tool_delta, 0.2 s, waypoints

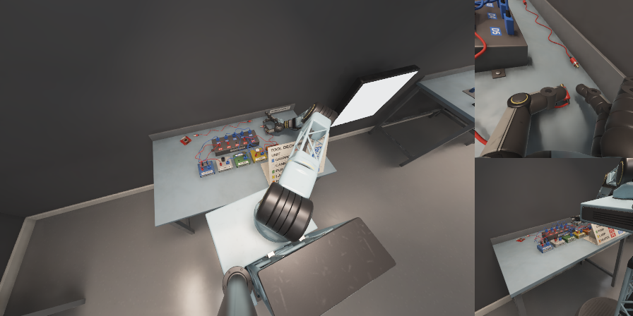R 229 1007 939, -83 48 29, 20 -24 95, 21, tips 0 10 161, 30 125 157, 0 54 178, -30 125 156. Camera 1893, 0 85 53, 100 0 0

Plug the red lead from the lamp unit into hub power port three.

R495500506496501500501t500500500i500502498m500500500r500501499
